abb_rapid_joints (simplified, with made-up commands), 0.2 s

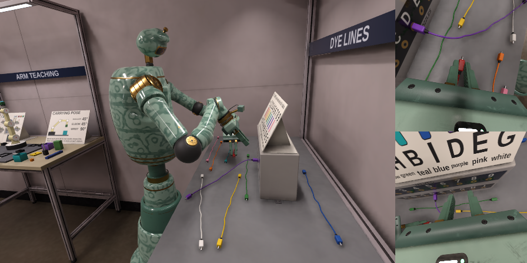R joints 36 45 -45 133 66 -126 114, 445 -241 208, 60 -15 -78, -25 -97 -1, 30. L joints 54 18 -73 78 102 -71 -35, 439 -35 68, -11 -60 -79, -98 19 0, 13. Torso joints 433. Base. Camera 182 -1105 528, 6 96 -28, 99 -8 -8
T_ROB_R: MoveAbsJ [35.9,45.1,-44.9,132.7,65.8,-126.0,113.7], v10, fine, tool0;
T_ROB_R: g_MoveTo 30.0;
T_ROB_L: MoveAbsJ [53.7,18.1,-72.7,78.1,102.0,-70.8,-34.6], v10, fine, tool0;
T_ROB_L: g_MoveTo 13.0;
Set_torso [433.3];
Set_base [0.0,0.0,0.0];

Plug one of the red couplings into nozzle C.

T_ROB_L: MoveAbsJ [53.5,20.2,-73.2,83.7,94.5,-66.0,-22.5], v150, fine, tool0;
T_ROB_L: g_MoveTo 0.0;
Set_base [0.1,0.0,0.0];
